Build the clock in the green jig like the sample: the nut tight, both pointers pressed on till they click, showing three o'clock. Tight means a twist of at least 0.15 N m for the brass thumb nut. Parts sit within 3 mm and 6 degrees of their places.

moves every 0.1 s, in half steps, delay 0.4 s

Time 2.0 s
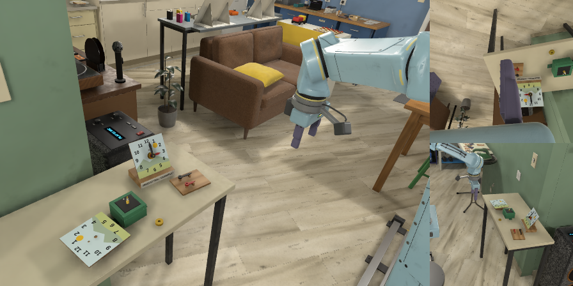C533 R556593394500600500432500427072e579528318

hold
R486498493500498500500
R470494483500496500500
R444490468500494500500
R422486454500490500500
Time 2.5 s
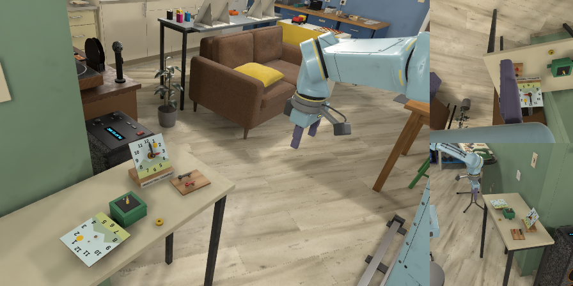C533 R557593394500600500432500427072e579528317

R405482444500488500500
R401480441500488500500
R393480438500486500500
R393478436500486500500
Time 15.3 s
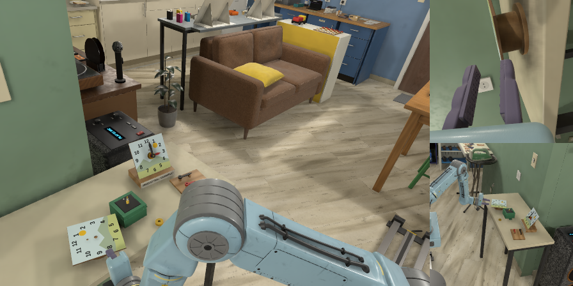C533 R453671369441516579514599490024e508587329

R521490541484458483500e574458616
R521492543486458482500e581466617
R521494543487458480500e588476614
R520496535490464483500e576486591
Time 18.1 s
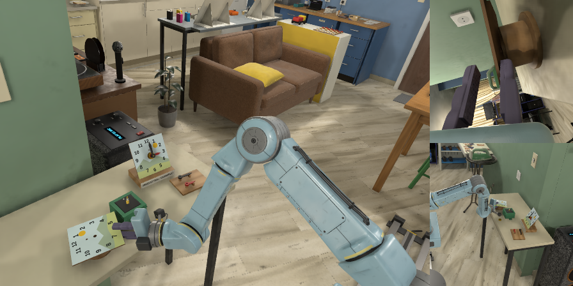C533 R451670387402518508518598501024e536588390

hold
hold
hold
hold
hold
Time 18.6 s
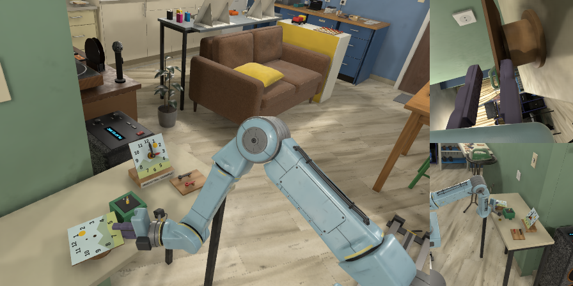C533 R451670387402518508518598501016e536588390

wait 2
R500490500
R500476500
R499462503500506500500
R501454508499514503500
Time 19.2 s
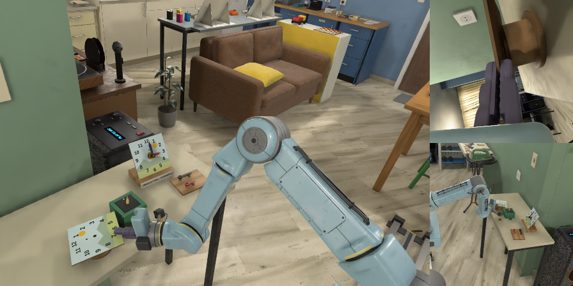C533 R450670387402518508518598501002e536588390

R503458516500528504500
R504466524501542508500
R505484526503552507500e479504483
R507494530503556507500e472518486
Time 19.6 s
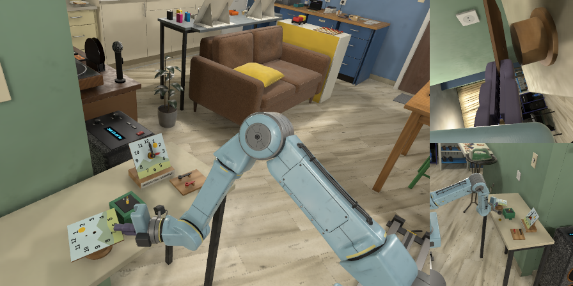C533 R450664387402518511518598500002e538581388

R509498531503558507500e470532492
R509500531506560508500e468538492
R511500530506562508500e460542483
R513500529507564506500e455540472
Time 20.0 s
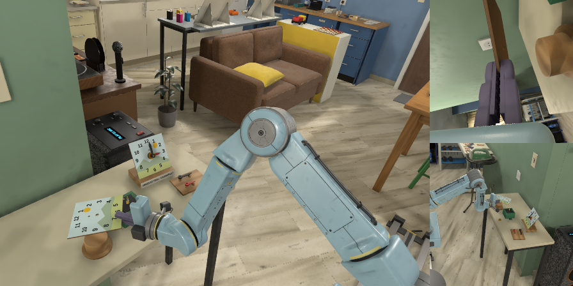C533 R451658392408513538513599496002e536580384

R515504528507564506500e452540467
R513510525509556505500e454542466
R513516518508546503500e462538469
R508520512505530502500e473534479
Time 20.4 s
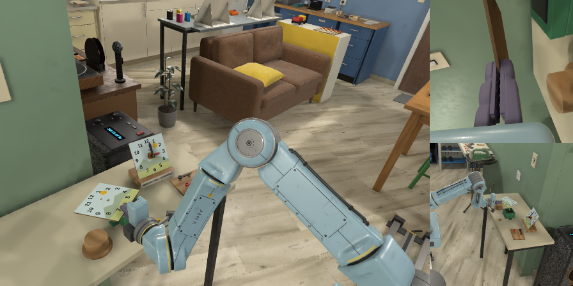C533 R454657399433507574505600495002e529587382

R502522505503516501500
R501516502
R502508499
hold
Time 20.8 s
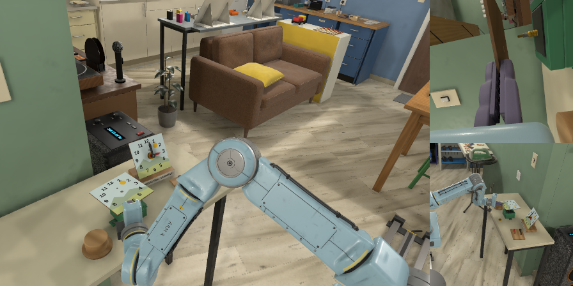C533 R457659404468501595501600499002e520595375

R500502500
hold
hold
R502502499
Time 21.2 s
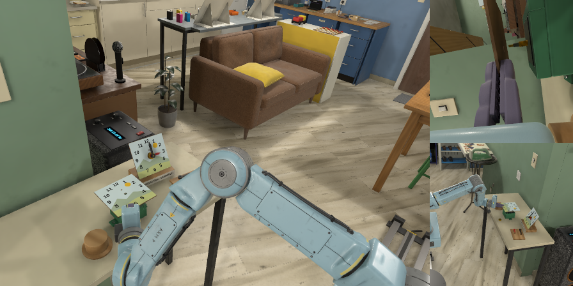C533 R457662404475500597500600500002e518599374

R504506498
R504514498
R504520498
R502522499
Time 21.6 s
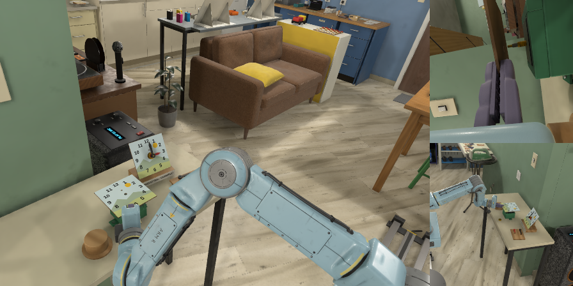C533 R457663404474500597500600500002e517599374

R500522500
R498520501
R500516500
R500512500
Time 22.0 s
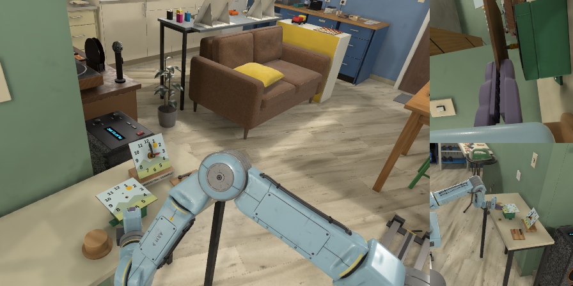C533 R458667404474500597500600500002e516601373

R500508500e501510506
hold
hold
hold
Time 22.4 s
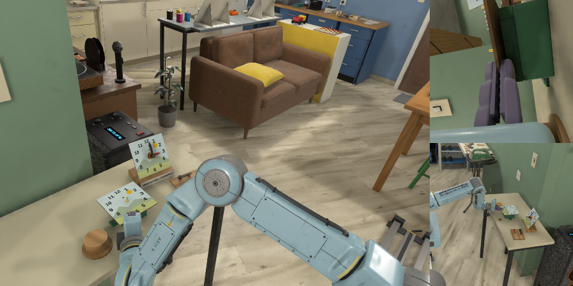C533 R458670404474500597500600500002e515604373

R500500500500502500514
R500500500500502500509
hold
hold
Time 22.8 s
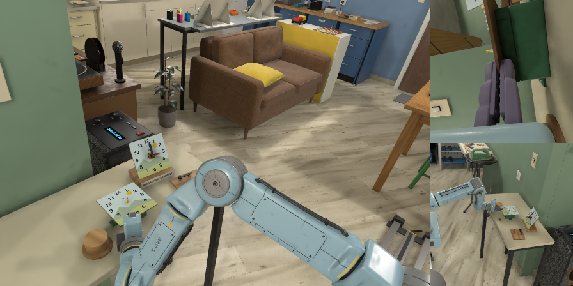C533 R458671404474500597500600500002e515605374

R500502500
R500506500
R500506500
hold
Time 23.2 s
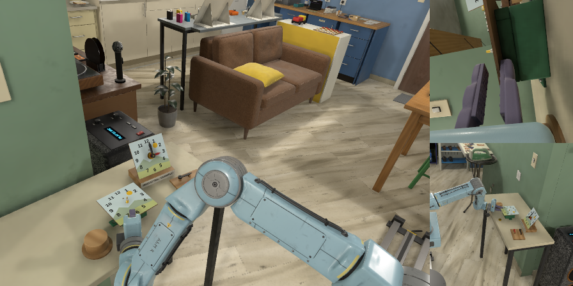C533 R458671404475500597500600500015e515605373

hold
R502502495
R503502488
R506500473
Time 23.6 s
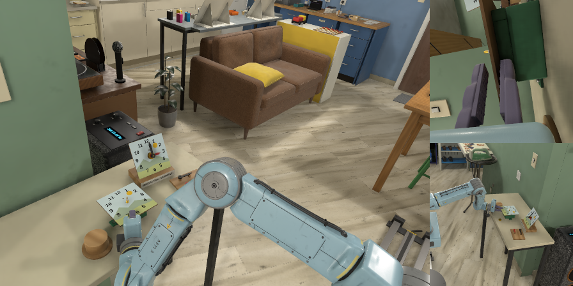C533 R458672404475500597500600500015e515606373

R510498463
R511486460500498500500
R510474469497498499520e504470489
R506470484492490497500
R504470500485480496500
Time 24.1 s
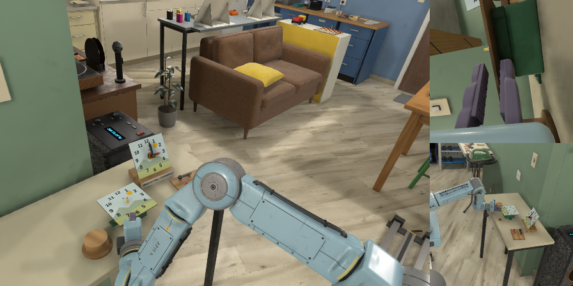C533 R459672400475500597500600500015e513605370

R505482511476466491500
R504496514469454485500
R507502515469450481500e587456582
R508506512471452480500e587462573
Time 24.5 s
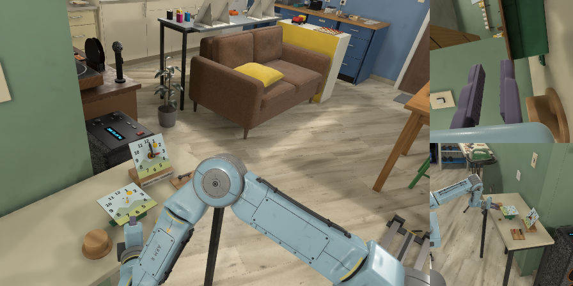C533 R461667394471503596501600498023e515599369

R507506510473454479500e589468567
R509504509477454478500e585468554
R510504508479456477500e575464536
R510506508480458476500e563466522
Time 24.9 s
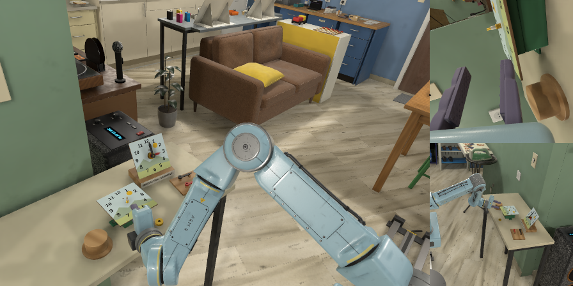C533 R462665397446525580514597480035e531588385

R510506508484458474500e554468513
R511504510486460473500e544468505
R513506510488460473500
R511506510490460472500
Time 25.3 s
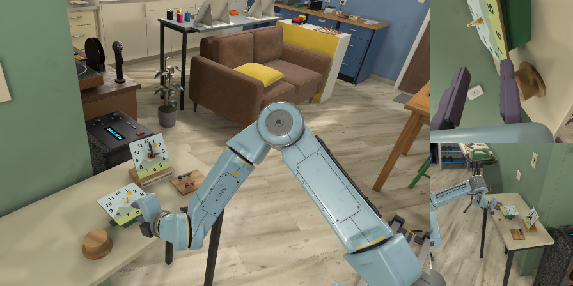C533 R464666399429550550541587472035e551579397

R512504512491460471500
R513502510494460472500
R516502511497458469500
R518502512498456466500e472490471
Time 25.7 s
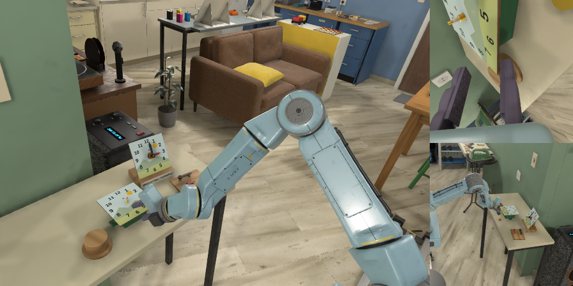C533 R466668401429566525562575479035e557574397

R519502513503450463500
R530508522507444457500
R527506521511442456500
R523504522516442458500
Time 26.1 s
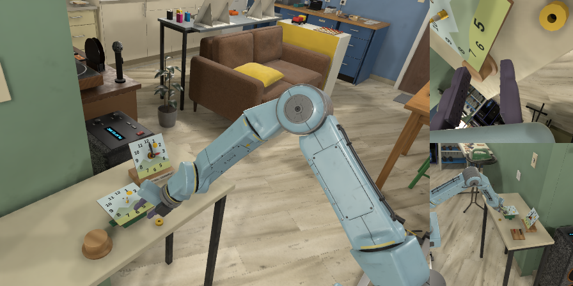C533 R469669403442581502581558499035e553567389

R521504523519446463500e466520489
R520510520521450469500e479522503
R516516517518462477500e490524511
R509524511513474485500e492524512
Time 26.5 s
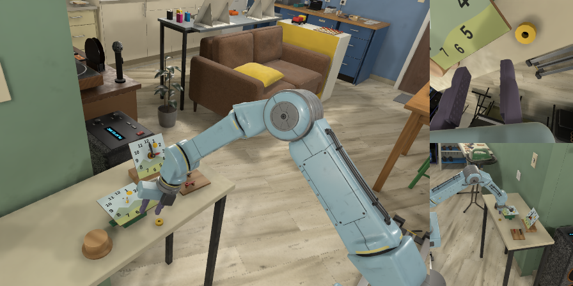C533 R474669407471595489588531536035e546569385

R502522505506486493500e495518509
R501516502503494497500e498512510
R500508500e501506508
Re502502504
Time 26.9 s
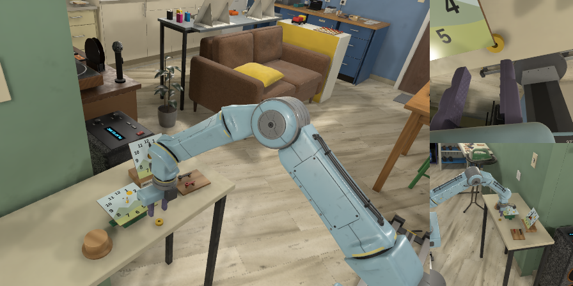C533 R479671412497600497572504569035e541574385

hold
hold
R500506500
R498514501e502512510
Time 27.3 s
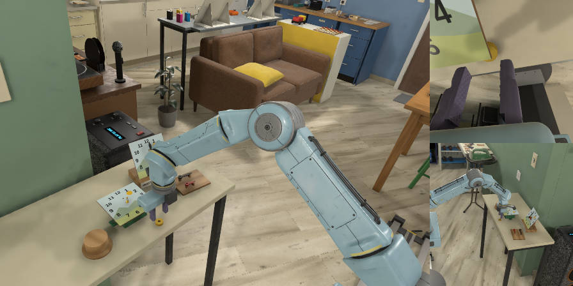C533 R479675413500600500568499574035e541577387

R497522499e503518516
R499526498
R498524496
R497522497
R497516499
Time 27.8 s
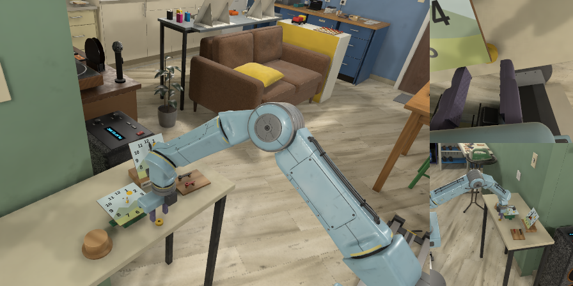C533 R479676413500600500568499573035e541578388

R497508499
hold
R500502500
R500500500500500500465
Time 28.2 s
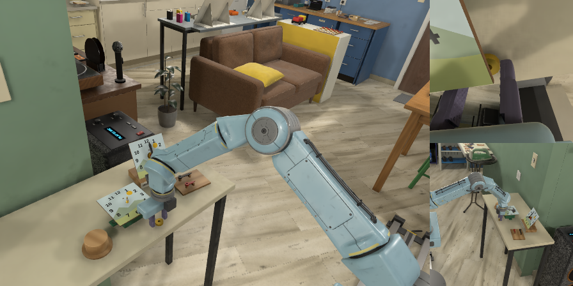C533 R478681412500600500568499573035e540582390

R500500500
hold
hold
hold
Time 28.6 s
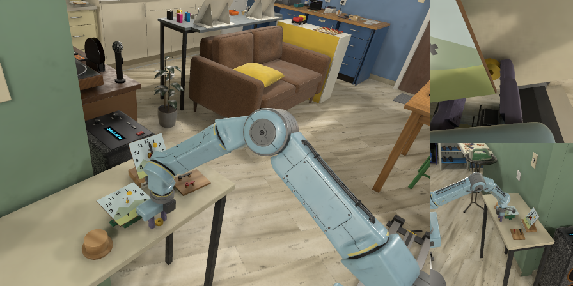C533 R478683412500600500568499573035e540582390

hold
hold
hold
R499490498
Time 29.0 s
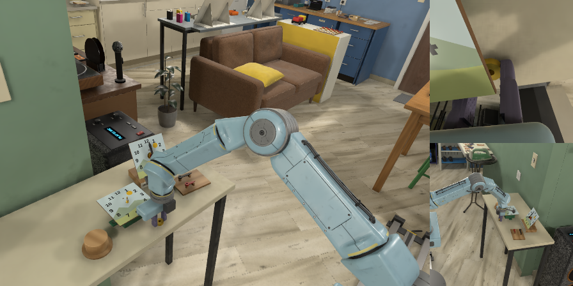C533 R478683412500600500568499573023e539582390

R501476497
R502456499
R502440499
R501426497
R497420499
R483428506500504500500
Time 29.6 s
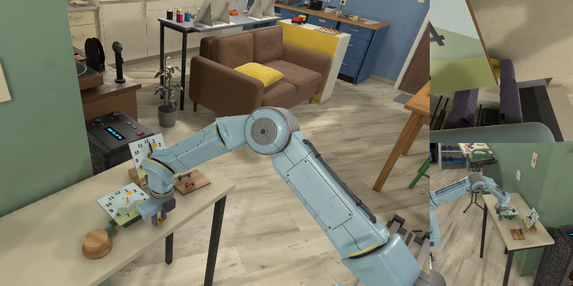C533 R478680412500600500568499573023e540581389

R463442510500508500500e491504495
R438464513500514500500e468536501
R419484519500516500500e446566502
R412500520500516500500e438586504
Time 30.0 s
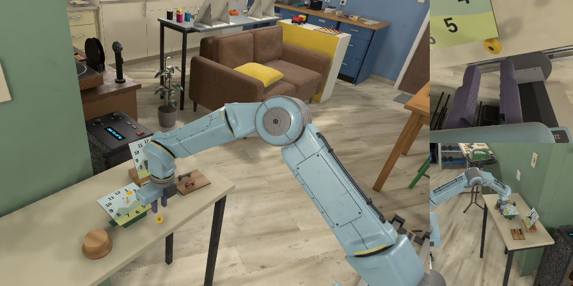C533 R478665411500600501568500573020e544573386

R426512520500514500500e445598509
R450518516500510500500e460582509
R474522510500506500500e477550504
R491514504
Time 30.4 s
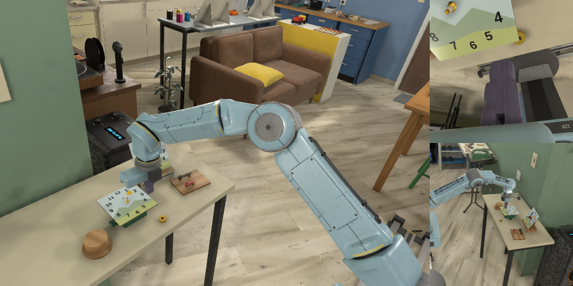C533 R465656415500600500574500567000e538579386

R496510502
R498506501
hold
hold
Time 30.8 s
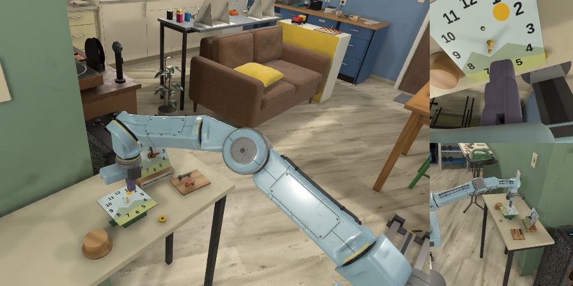C533 R454659418500600500580500561000e529596387

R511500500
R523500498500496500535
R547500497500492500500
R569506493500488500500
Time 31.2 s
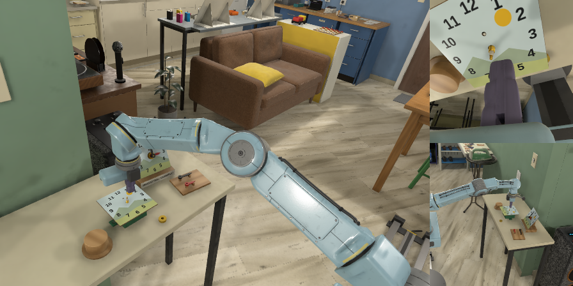C533 R454660418500600500580500561000e528597387

R587514494500484500500
R589524493500484500500
R576536494500486500500
R553542496498490501500
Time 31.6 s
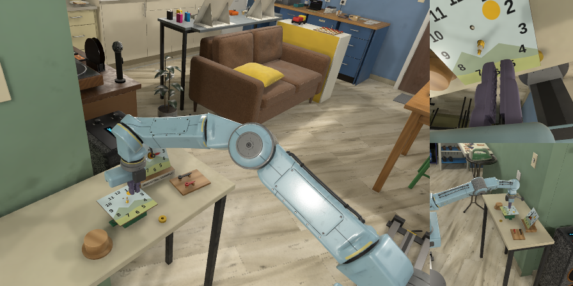C533 R459660417500600500578500563011e534591390

R527544497
R510542498499498498500
R502530499
R500516500500500500500
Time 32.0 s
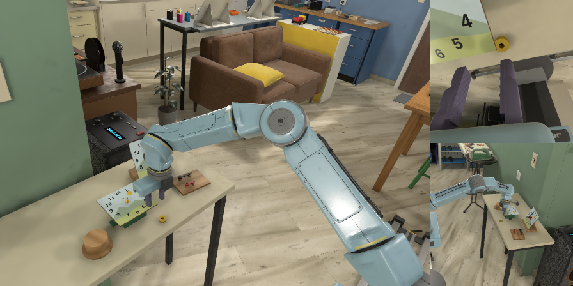C533 R479667416500600501569500572035e551581397

hold
R500502500
hold
R500500500
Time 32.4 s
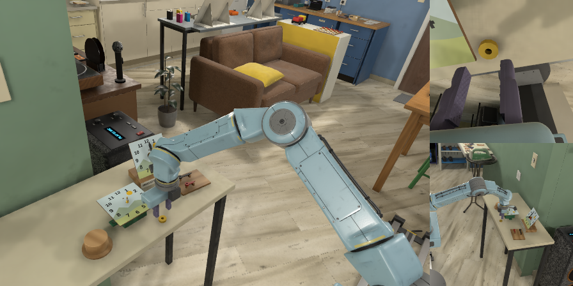C533 R481674416500600500568500574035e550583399

hold
R498504501
R498510501e501512506
R497520499
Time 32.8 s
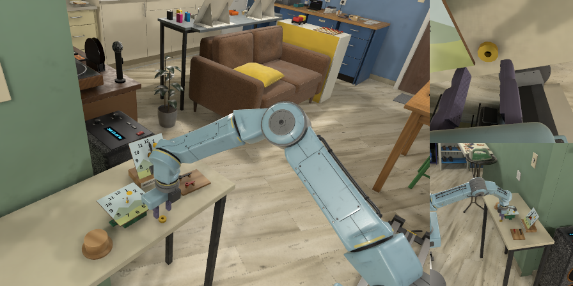C533 R481675416500600500568500573035e550584399

R499526498
R497526497
R497524497
R498518496
R499510498
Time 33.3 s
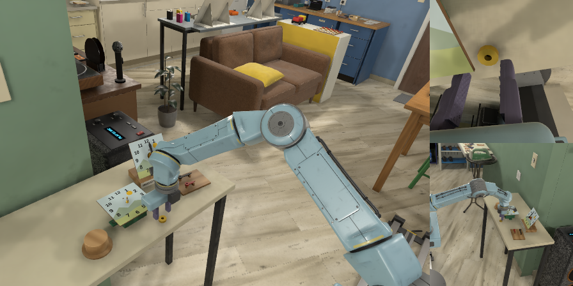C533 R481677416500600500568500573035e550586400

R500504500
hold
R500500500500500500465
hold
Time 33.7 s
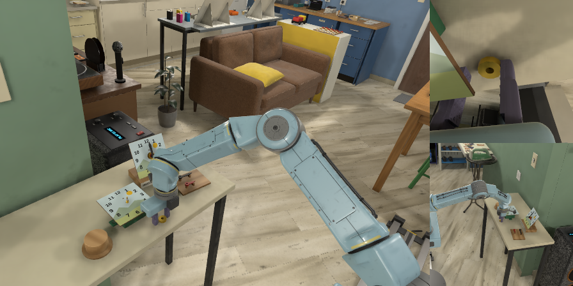C533 R480682415500600500568500573035e548589400

hold
hold
hold
hold
